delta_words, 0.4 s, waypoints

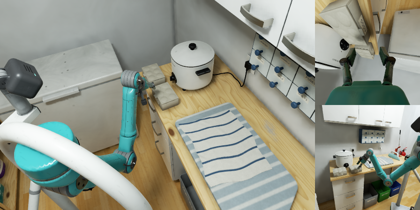R -138 885 936, 20 81 55, -95 30 -11, 65. Camera 1907, -7 73 68, 100 9 0

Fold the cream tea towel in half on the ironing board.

R right 116 near 43 tipnear 6 ccw 14 tipright 13 close 9
